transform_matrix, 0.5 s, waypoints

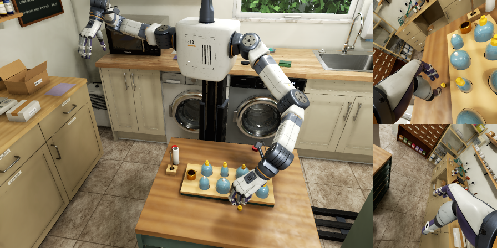R 379 -420 433, 0 0 -100, 100 0 0, 96, tips 15 -12 123, 21 106 124, 4 106 125, -13 107 122, -28 104 102. L 627 370 58, 0 0 -100, -63 78 0, 26, tips 15 -26 124, 24 -67 125, 6 -68 125, -10 -40 66, -21 -40 59. Base. Camera 1286 469 818, -75 -36 -55, -42 91 -2
right matrix: -0.001 1.000 -0.001 0.379 1.000 0.001 -0.001 -0.420 -0.001 -0.001 -1.000 0.433; gripper: 0.096; thumb: 0.015 -0.012 0.123; index: 0.021 0.106 0.124; middle: 0.004 0.106 0.125; ring: -0.013 0.107 0.122; little: -0.028 0.104 0.102
left matrix: -0.779 -0.627 -0.003 0.627 -0.627 0.779 0.000 0.370 0.002 0.002 -1.000 0.058; gripper: 0.026; thumb: 0.015 -0.026 0.124; index: 0.024 -0.067 0.125; middle: 0.006 -0.068 0.125; ring: -0.010 -0.040 0.066; little: -0.021 -0.040 0.059
base: 0.000 0.000 0.000

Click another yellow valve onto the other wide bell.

right matrix: -0.001 1.000 0.000 0.379 1.000 0.001 0.000 -0.420 0.000 0.000 -1.000 0.433
left matrix: -0.823 -0.568 -0.001 0.628 -0.568 0.823 0.003 0.371 -0.001 0.003 -1.000 0.017; ring: -0.010 -0.040 0.065
